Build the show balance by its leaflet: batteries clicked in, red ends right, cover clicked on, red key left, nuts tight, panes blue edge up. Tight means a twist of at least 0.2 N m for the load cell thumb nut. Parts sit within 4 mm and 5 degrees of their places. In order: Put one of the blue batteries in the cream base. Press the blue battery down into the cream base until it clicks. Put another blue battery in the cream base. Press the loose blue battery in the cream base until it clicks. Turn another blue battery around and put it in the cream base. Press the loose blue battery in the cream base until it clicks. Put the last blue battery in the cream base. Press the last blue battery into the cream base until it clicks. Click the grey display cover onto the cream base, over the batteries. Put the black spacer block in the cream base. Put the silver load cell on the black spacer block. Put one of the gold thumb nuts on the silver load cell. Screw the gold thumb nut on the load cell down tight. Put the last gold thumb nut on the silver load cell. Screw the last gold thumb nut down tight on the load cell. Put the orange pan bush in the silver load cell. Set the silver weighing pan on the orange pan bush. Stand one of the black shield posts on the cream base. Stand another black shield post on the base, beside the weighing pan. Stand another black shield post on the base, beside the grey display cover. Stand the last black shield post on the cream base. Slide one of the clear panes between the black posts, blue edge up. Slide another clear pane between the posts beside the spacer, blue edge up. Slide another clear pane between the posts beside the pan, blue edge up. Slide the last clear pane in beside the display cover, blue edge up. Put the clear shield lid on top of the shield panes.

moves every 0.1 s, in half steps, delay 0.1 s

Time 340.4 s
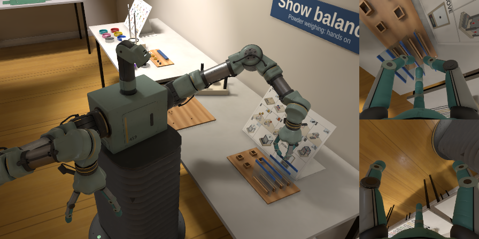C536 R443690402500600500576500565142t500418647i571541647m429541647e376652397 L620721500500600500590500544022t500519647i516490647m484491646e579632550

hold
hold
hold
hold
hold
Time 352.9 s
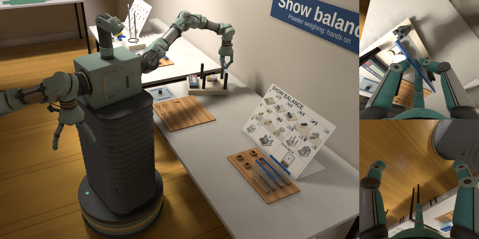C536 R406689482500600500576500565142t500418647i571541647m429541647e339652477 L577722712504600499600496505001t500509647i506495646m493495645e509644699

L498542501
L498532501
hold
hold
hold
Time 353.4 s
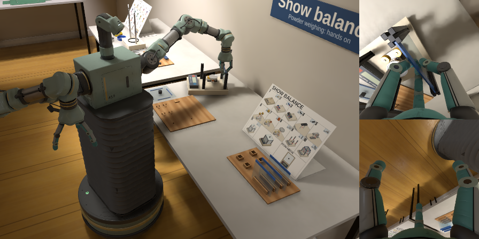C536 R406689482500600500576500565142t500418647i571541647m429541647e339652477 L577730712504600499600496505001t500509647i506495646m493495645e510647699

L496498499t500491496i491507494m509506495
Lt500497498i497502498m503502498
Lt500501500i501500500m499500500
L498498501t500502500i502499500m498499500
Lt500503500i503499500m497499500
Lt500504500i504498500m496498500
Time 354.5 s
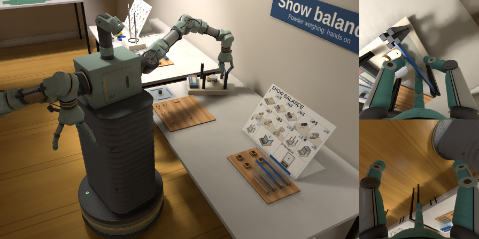C536 R406689482500600500576500565142t500418647i571541647m429541647e339652477 L577730712504600499600496505022t500519647i516490646m484490646e510647699

L498476501
L498456501
L496434501m500501500
L497426497
L498436488500498500500
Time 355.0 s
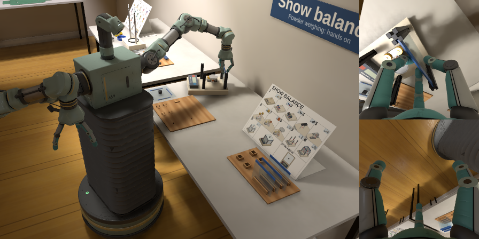C536 R406689482500600500576500565142t500418647i571541647m429541647e339652477 L577723712504600500600496505023t500520647i516490646m484490647e508643698

L498452471
L497472433500494500500
L498484399500492500500
L497494367500488500500
L496498353498488501500e512478479
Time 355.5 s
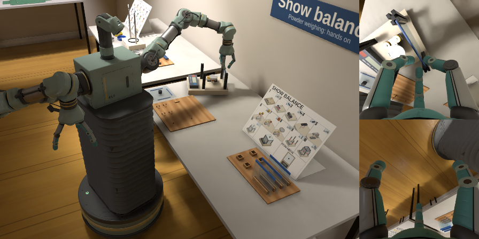C536 R406689482500600500576500565142t500418647i571541647m429541647e339652477 L577715700504600500600496508022t500520647i516490646m484491646e507636695

L495498344498486501500e519484476
L495500343498488501500
L497500342498486501500
L497500344498486501500
L497500344499486503500
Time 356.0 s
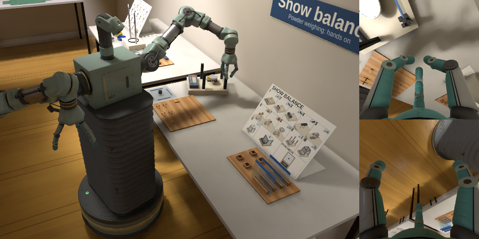C536 R406689482500600500576500565142t500418647i571541647m429541647e339652477 L577716667504600500598496518022t500520647i516490646m484491646e514633689

L495500344499488503500
L495500344498488501500
L495500344498486501500
L497500344498486501500
L497500344498486501500
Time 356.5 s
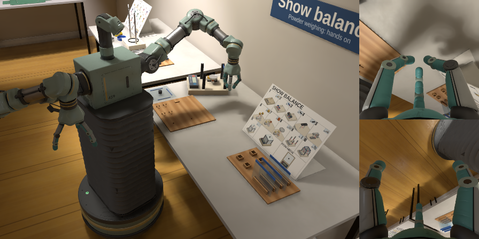C536 R406689482500600500576500565142t500418647i571541647m429541647e339652477 L577716633502600501596498527022t500520647i516490646m484491646e527634675

L497500344496486501500
L497500344496486501500
L497500344496486501500
L497500344498488501500
L499500348498488501500
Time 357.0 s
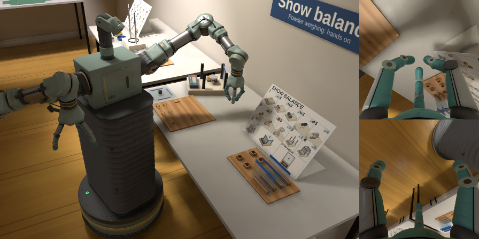C536 R406689482500600500576500565142t500418647i571541647m429541647e339652477 L577717600501600501593499537022t500520647i516490646m484491646e538632650

L498500356497488499500
L497500384
L498498416497494499500
L499496456
L500496481
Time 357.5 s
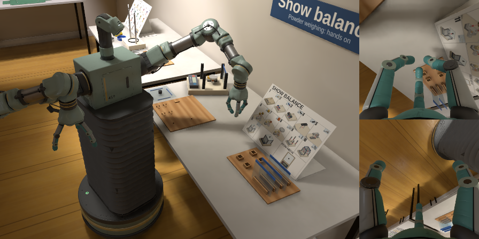C536 R406690482500600500576500565142t500418647i571541647m429541647e339652477 L576717574501600501590499543022t500520647i516490646m484491646e541631628

hold
hold
hold
hold
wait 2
L499498504
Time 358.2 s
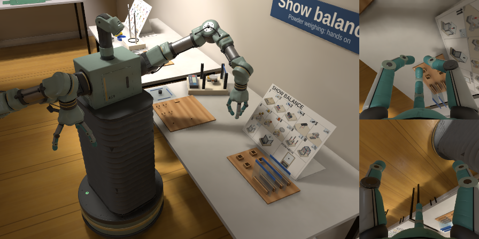C536 R406690482500600500576500565142t500418647i571541647m429541647e339652478 L576717572501600500590499544022t500520647i516490646m484491646e541631628

hold
hold
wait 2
B504499500
B511497500
B520494500
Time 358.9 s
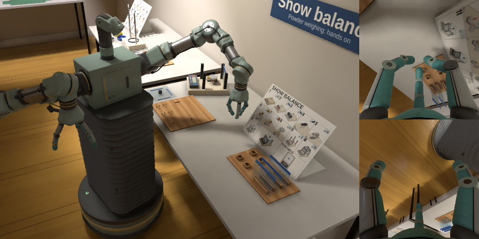C536 R406689481500600500576500565142t500418647i571541647m429541647e340652476 L577717572501600500590499544022t500520647i516490646m484491646e542631626

B528492500
B536490500
B543489500
B548487500
L499496503 B551486500
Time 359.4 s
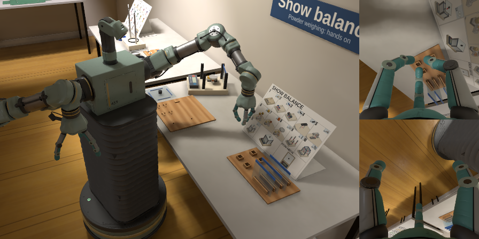C536 R414690464500600500576500565142t500418647i571541647m429541647e349652457 L585717555501600500590499544022t500520647i516490646m484491646e551632607

B555485500
B557485500
B558484500
B557484500
B556485500
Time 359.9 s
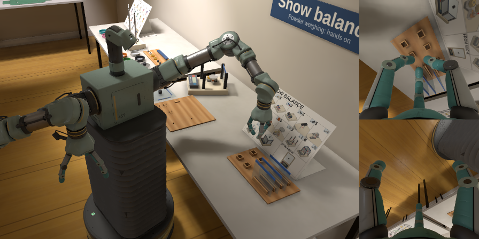C536 R428690436500600500576500565142t500418647i571541647m429541647e362652429 L598718527501600500590499544022t500520647i516490646m484491646e564631579

B553486499
B548487499
B542488500
B536490501
B530492500
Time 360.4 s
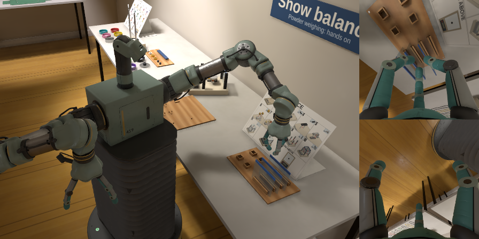C536 R439690412500600500576500565142t500418647i571541647m429541647e373652406 L610717502501600501590499544022t500520647i516490646m484491646e575631557

B522494500
B513496500
hold
hold
hold
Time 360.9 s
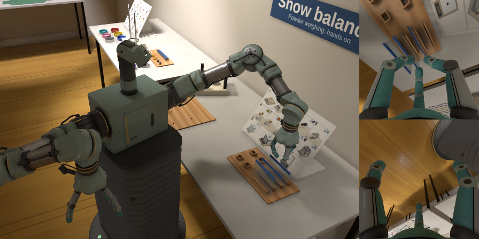C536 R442690404500600500576500565142t500418647i571541647m429541647e375652400 L613717495501600501590499544022t500520647i516490646m484491646e578631551

hold
hold
hold
hold
hold
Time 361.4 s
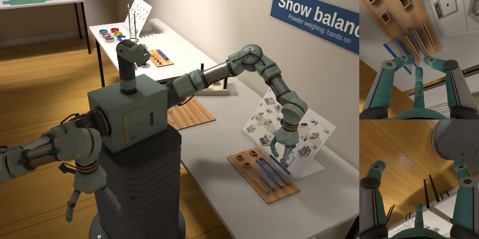C536 R442690404500600500576500565142t500418647i571541647m429541647e376652400 L613718495501600501590499544022t500520647i516490646m484491646e578631550

hold
hold
hold
L499500503
L500514506
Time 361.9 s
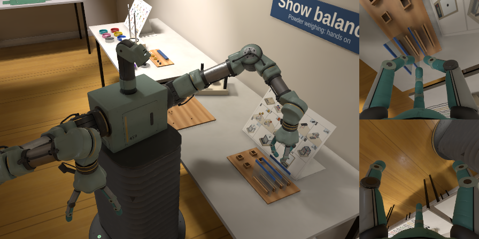C536 R442690404500600500576500565142t500418647i571541647m429541647e376652400 L613717495501600500590499544022t500520647i516490646m484491646e578631550

L501532510
L505552513
L505564513499500503500
L504570511
L502568506
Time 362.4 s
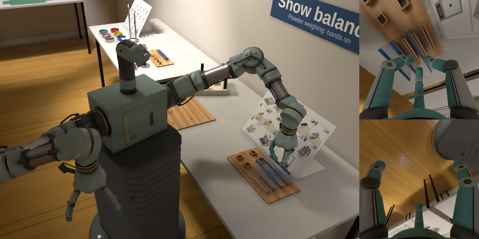C536 R442690404500600500576500565142t500418647i571541647m429541647e376652400 L614727497500600500590500544022t500520647i516490646m484491646e580637550

L499558503
L498544501
L499526503
hold
hold
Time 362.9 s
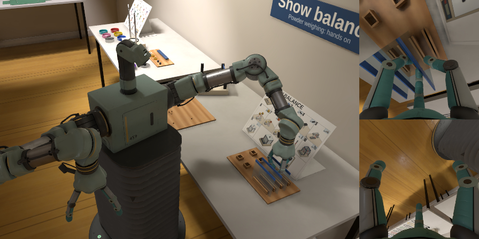C536 R442690404500600500576500565142t500418647i571541647m429541647e376652400 L614738497499600500590500544022t500520647i516490646m484491646e583642549

Lt500495499i497502500m503502500
Lt500494499i496503500m504502500
Lt500494500m504502500
Lt500496500i496503500m504502500
Lt500496500i496502500m504502500
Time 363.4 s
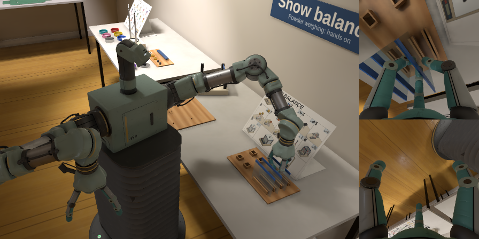C536 R442690404500600500576500565142t500418647i571541647m429541647e375652400 L614738497500600500590500544013t500514647i513493647m487493647e583642549

Lt500495500i496502500m504503500
Lt500495500i495502500m505503500
Lt500501500i495503500m501500500
L498498501i495504499m500500499
Lt500497498i498502498m503503498
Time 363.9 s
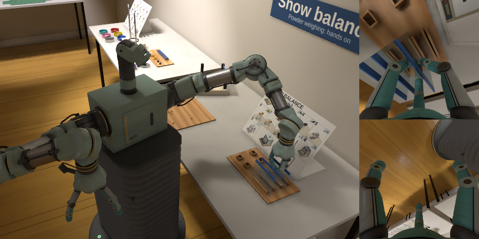C536 R442690404500600500576500565142t500418647i571541647m429541647e376652400 L614738497500600500590500544005t500511647i508494648m491494647e583642549

Lt500491497i494504496m508505496
Lt500487495i489507492m513508493
Lt500487494i486509491m514509492
Lm513509492
hold
hold
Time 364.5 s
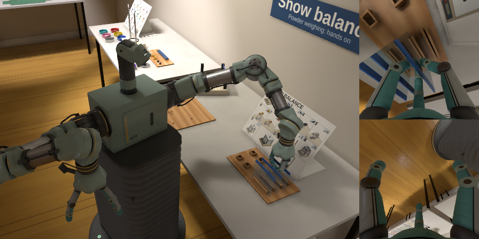C536 R442690404500600500576500565142t500418647i571541647m429541647e376652400 L614738497500600500590500544000t500509647i506495646m494495646e583642549

L496480501
L498464501
L498450501
L499448503
L499462503
hold
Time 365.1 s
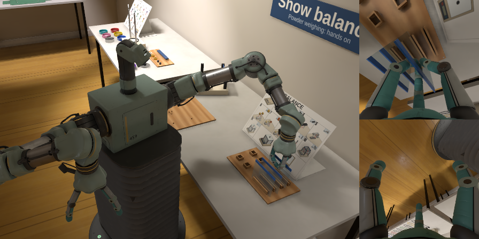C536 R442690404500600500576500565142t500418647i571541647m429541647e376652400 L614730497500600500590500544000t500509647i506495646m494495646e581637550

hold
L498496501
hold
hold
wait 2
B495501500
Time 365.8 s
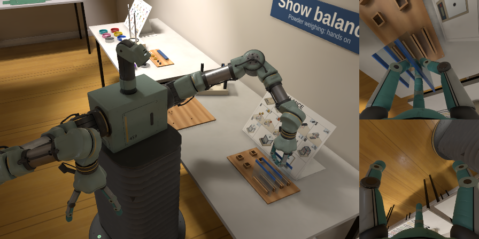C536 R442690404500600500576500565142t500418647i571541647m429541647e376652400 L614729497500600500590500544000t500509647i506495646m494495646e580637550

B487502500
B477504500
B468506500
B459508500
B451509501
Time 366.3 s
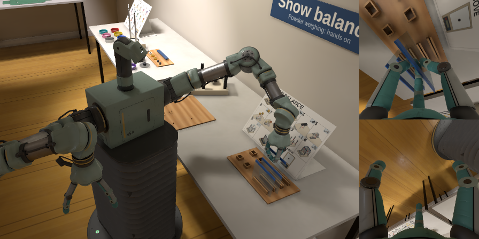C536 R435690416500600500576500565142t500418647i571541647m429541647e368652412 L607729509500600500590500544000t500509647i506495646m494495646e573637563

B445510501
L499498503 B440511500
B436513500
B432513501
B431513501
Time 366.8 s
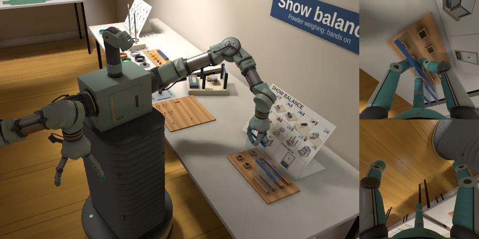C536 R419690445500600500576500565142t500418647i571541647m429541647e352652441 L591729538500600500590500544000t500509647i506495646m494495646e557637591

B431513500
B432513500
B434512500
B439511501
B444510501
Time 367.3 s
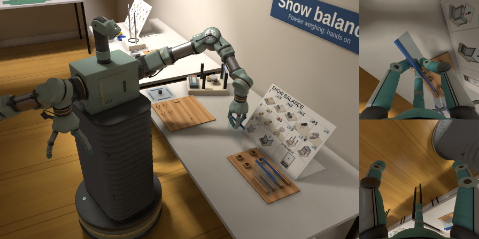C536 R401689476500600500576500565142t500418647i571541647m429541647e335652471 L573729570500600500590500544000t500509647i506495646m494495646e539637622

B451509500
B458508500
B466507500
B475505500
B485503500
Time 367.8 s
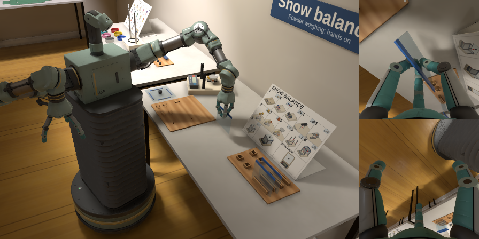C536 R391689495500600500576500565142t500418647i571541647m429541647e324652490 L562729588500600500590500544000t500509647i506495646m494495646e528637640

hold
hold
hold
hold
hold
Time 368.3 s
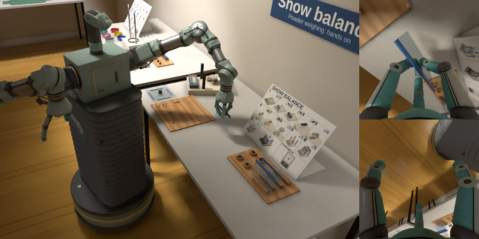C536 R390690495500600501576500565142t500418647i571541647m429541647e323652491 L562729589499600500590500544000t500509647i506495646m494495646e528637642

hold
hold
hold
hold
hold
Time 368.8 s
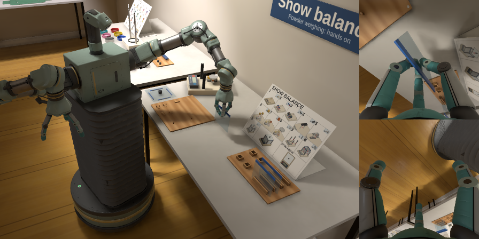C536 R390690496500600500576500565142t500418647i571541647m429541647e323652491 L562729589500600500590500544000t500509647i506495646m494495646e528637642

hold
L498496505
L493490522500494500500
L489482546500488500500
L481468583500478500500
